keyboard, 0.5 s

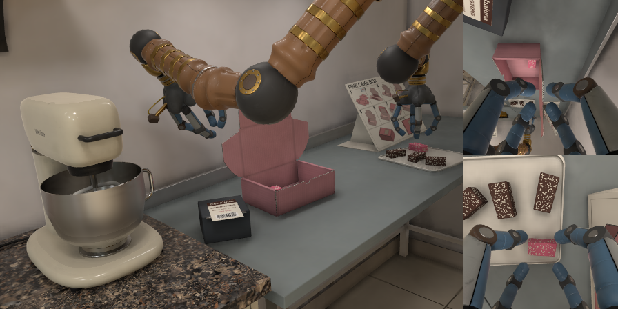R 666 406 1540, 0 100 0, 28 0 96, 67, tips 0 -43 179, 43 0 178, 0 43 179, -43 0 179. L -77 238 1135, 46 82 34, -89 41 22, 32, tips 0 26 179, 25 0 179, 0 -26 179, -25 0 179. Base. Camera 1351, -2 27 96, 100 8 0

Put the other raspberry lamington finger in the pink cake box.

R> d20 f28 w12 e2 L> x1
